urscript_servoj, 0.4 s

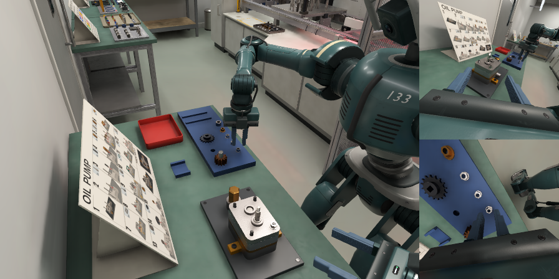R joints 89 70 -92 130 -93 88 -8, 345 -263 62, 2 -1 -100, -93 36 -2, 23. L joints 63 92 -88 123 8 32 -119, 395 219 138, 45 -88 -13, -89 -45 -1, 75. Torso joints 369. Base. Camera 725 446 631, -29 -76 -57, -93 37 -2
servoj([1.5492, 1.2137, -1.5986, 2.2692, -1.6244, 1.5364, -0.1461]) # right
rq_move(202) # right
servoj([1.1009, 1.6045, -1.5400, 2.1417, 0.1346, 0.5535, -2.0800]) # left
rq_move(81) # left
set_torso([0.369])
set_base([0.000, 0.000, 0.0000])

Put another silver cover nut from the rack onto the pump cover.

servoj([1.5423, 1.2091, -1.6021, 2.2650, -1.6315, 1.5310, -0.1469]) # right
set_base([0.000, 0.000, 0.0001])
